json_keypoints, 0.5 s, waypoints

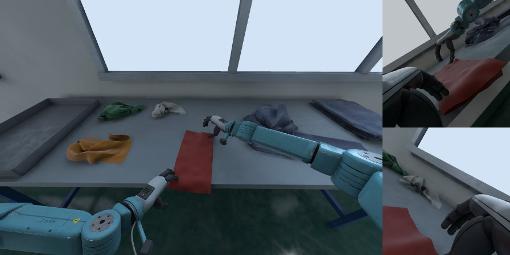R 695 -86 30, 33 40 -86, 82 34 47, 47, tips 15 16 124, 21 78 125, 4 78 125. L 403 76 -5, 32 -33 -89, -85 31 -42, 79, tips 15 0 124, 21 -93 126, 5 -95 125. Base. Head 0 40. Camera 198 0 467, 77 0 -64, 0 -100 0
{"right": {"points": [655.7, -133.4, 133.1, 667.8, -97.3, 14.5, 722.6, -74.7, 45.9], "thumb": [14.8, 16.0, 124.2], "index": [21.1, 78.0, 124.9], "middle": [4.0, 78.1, 125.0]}, "left": {"points": [365.0, 115.9, 101.7, 361.5, 91.2, -25.6, 445.5, 60.9, 16.2], "thumb": [14.9, -0.3, 124.2], "index": [21.5, -92.6, 125.7], "middle": [4.5, -95.0, 125.2]}, "base": [0.0, 0.0, 0.000], "head": [0.000, 0.699]}

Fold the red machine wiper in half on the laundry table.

{"right": {"points": [656.4, -125.9, 149.1, 666.1, -90.8, 29.0, 726.2, -66.2, 63.5], "thumb": [14.9, 10.4, 124.1], "index": [21.1, 79.0, 124.9], "middle": [4.0, 79.1, 125.0]}, "left": {"points": [357.0, 113.1, 107.0, 363.3, 84.0, -17.7, 437.8, 56.8, 25.0], "thumb": [14.9, -5.8, 124.2], "index": [21.5, -89.6, 125.7], "middle": [4.5, -91.7, 125.0]}, "base": [0.1, 0.0, 0.000]}
